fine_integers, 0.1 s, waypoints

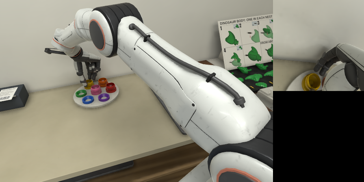R 895 -47 59, 0 1 -100, 63 -78 0, 52, tips 21 29 177, 34 102 178, 9 102 178, -15 60 80, -32 59 72. Base. Camera 42 215 521, 70 -47 -55, -59 -81 -6
89471,-4670,5864,-29587,-10430,-73,5165,2092,2902,17657,3405,10216,17795,886,10178,17779,-1472,6049,8018,-3157,5936,7240,0,0,0

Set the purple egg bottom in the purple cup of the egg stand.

87941,-9837,8268,-30101,-8302,-831,5840,2097,2665,17656,3406,10600,17791,884,10624,17778,-1464,5705,9113,-2947,5476,7913,13,34,-2
